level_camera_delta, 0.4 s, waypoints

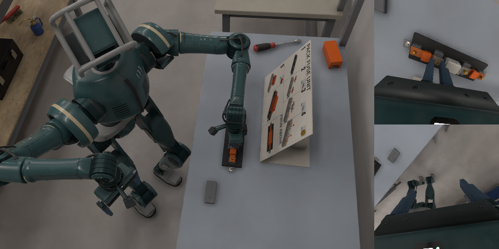R -276 1059 385, 0 100 0, -62 0 -78, 110. L 78 1328 694, 0 100 0, -2 0 100, 14. Base. Camera 1392, -7 86 51, 100 8 0

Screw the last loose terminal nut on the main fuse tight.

R500500500 L500501499500403500500
